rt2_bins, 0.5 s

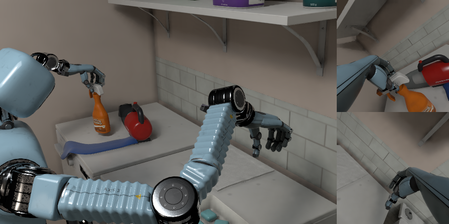R 702 -219 211, 0 0 -100, 99 17 0, 46, tips 16 58 128, 25 120 127, 6 120 127, -11 121 122, -27 124 106. L 493 628 230, 18 5 -98, -95 -26 -18, 18, tips 17 -72 127, 25 -107 128, 6 -105 128, -11 -105 122, -28 -105 106. Camera 22 -982 695, 43 84 -34, 88 -47 -6

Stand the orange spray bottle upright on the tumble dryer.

0 128 128 128 128 128 128 146 128 128 128 128 128 128 128 128 128 128 128 128 128 128 128 128 128 121 125 135 128 248 128 128 128 128 128 128 128 128 128 128 128 128 128 128 128
